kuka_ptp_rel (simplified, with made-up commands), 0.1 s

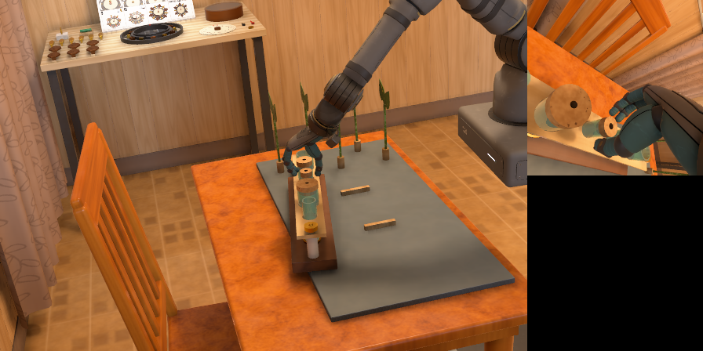R joints -13 38 2 96 122 -37 -97, 561 40 145, -10 -15 -98, 88 -47 -2, 38, tips 13 14 105, 18 65 105, 3 65 106. Torso joints 573. Base. Camera 752 1483 845, -6 -90 -43, -99 12 -11

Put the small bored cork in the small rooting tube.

PTP_REL {A1 0.15, A2 -0.66, A3 0.16, A4 0.03, A5 0.60, A6 -0.55, A7 -0.64}
GRIP(38.0)
